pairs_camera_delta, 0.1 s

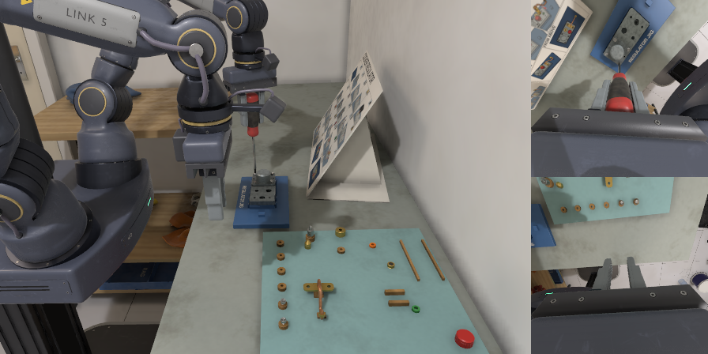R -69 40 574, 4 88 47, -1 47 -88, 24. L -31 -134 927, 3 88 47, -88 25 -40, 29. Base. Camera 1350, -4 -88 -47

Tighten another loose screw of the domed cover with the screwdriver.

R: position x=+0 y=+0 z=+0 | L: position x=+1 y=+1 z=+2 rotation rx=+1.0 ry=+27.1 rz=+14.4 grip=-28 | base forward=+0 left=+0 turn_left=+0.0
